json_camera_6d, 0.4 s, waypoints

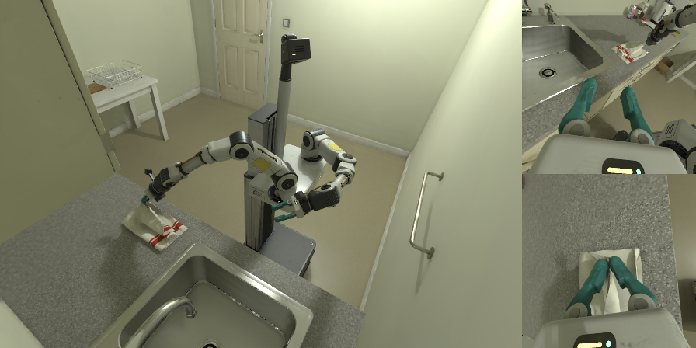R -501 110 1147, -70 51 50, 37 -34 86, 2. L 58 141 950, -94 33 10, -15 -68 72, 36. Camera 1837, 3 -76 -65
{"right": {"position": [-0.501, 0.110, 1.147], "rotation": [-0.609, -0.792, -0.055, 0.369, -0.344, 0.864], "gripper": 0.002}, "left": {"position": [0.058, 0.141, 0.950], "rotation": [-0.306, -0.661, -0.685, -0.155, -0.675, 0.721], "gripper": 0.036}}

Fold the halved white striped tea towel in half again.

{"right": {"position": [-0.500, 0.116, 1.161], "rotation": [-0.552, -0.831, 0.070, 0.459, -0.233, 0.858], "gripper": 0.000}, "left": {"position": [0.057, 0.141, 0.950], "rotation": [-0.315, -0.659, -0.683, -0.151, -0.676, 0.721], "gripper": 0.036}}
